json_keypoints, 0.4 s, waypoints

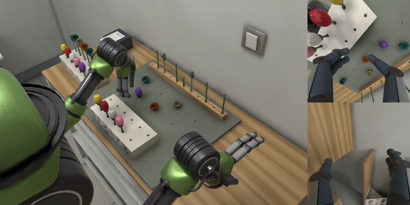R 521 -258 234, 88 -6 -47, 47 5 88, 126, tips 0 -75 146, 12 74 147, -12 74 147. L 498 274 152, -1 0 -100, 82 58 -1, 43, tips 0 30 145, 12 -30 146, -12 -30 147. Base. Camera 103 -487 909, 39 59 -70, 78 -62 -8
{"right": {"points": [415.1, -250.6, 290.0, 486.7, -261.5, 169.6, 555.3, -254.9, 298.4], "thumb": [0.0, -74.9, 145.6], "index": [11.5, 73.7, 146.7], "middle": [-11.5, 73.7, 146.7]}, "left": {"points": [499.4, 274.7, 272.3, 524.0, 292.6, 152.0, 472.4, 256.1, 152.7], "thumb": [0.0, 30.5, 145.2], "index": [11.5, -29.8, 146.2], "middle": [-11.5, -29.8, 146.8]}, "base": [0.0, 0.0, 0.000]}

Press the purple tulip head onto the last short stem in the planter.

{"right": {"points": [415.5, -250.3, 289.8, 487.1, -261.2, 169.4, 555.6, -254.6, 298.3], "index": [11.5, 73.6, 146.8], "middle": [-11.5, 73.6, 146.8]}, "left": {"points": [580.0, 343.6, 205.9, 605.6, 362.0, 85.9, 554.1, 325.5, 85.9], "index": [11.5, -29.9, 146.1], "middle": [-11.5, -29.9, 146.7]}}
